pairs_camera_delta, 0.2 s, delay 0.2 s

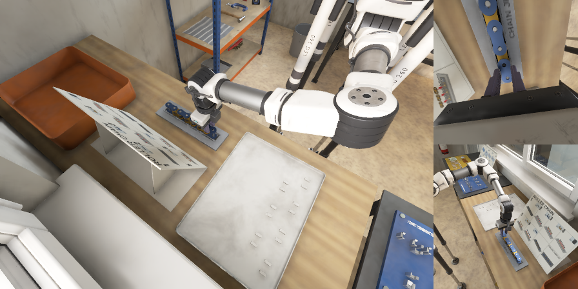R -28 -67 746, 4 44 90, 57 -75 34, 22. Base. Camera 1473, 0 -51 -86

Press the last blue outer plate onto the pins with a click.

position x=+1 y=+2 z=+5 rotation rx=-5.0 ry=-3.2 rz=+1.8 grip=-22 | base forward=+0 left=+0 turn_left=+0.0
